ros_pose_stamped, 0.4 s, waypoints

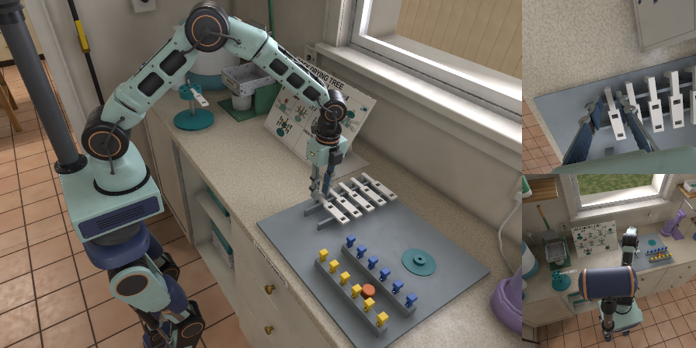R 530 -248 69, -1 0 -100, 100 0 -1, 30. Base. Camera -38 -853 793, 40 67 -63, 86 -52 0
pose: {position: {x: 0.5302, y: -0.2481, z: 0.0695}, orientation: {x: -0.708, y: -0.707, z: 0.002, w: 0.002}}
gripper: {position: 0.0300}
base: {forward: 0.0000, left: 0.0000, turn_left: 0.000}

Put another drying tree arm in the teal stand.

pose: {position: {x: 0.5316, y: -0.2479, z: 0.0567}, orientation: {x: -0.708, y: -0.707, z: 0.002, w: 0.001}}
